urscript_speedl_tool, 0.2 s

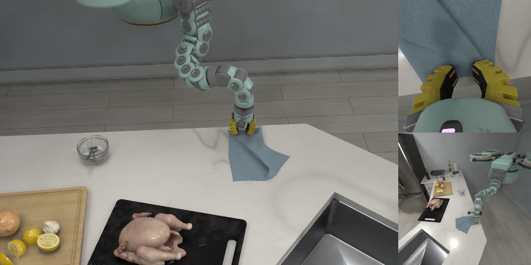R 115 1265 1407, -3 100 0, -100 -3 0, 28. Camera 1279, -2 67 74, 100 3 0

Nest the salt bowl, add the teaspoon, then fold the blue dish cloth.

speedl(in_tool([0.001, 0.029, -0.003, 0.00, 0.00, 0.00]), a=5)
rq_move(115)
